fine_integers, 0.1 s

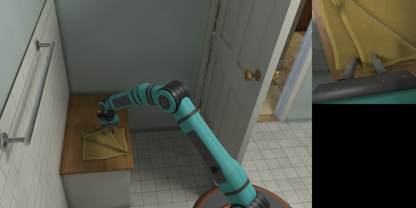R 655 -718 460, 0 0 -100, 97 23 0, 45. Camera 625 626 1784, -14 -76 -63, -99 14 5
65481,-71850,46017,-19496,-24621,42,4454

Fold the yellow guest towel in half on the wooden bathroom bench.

65540,-71788,45536,-19536,-24636,21,4454
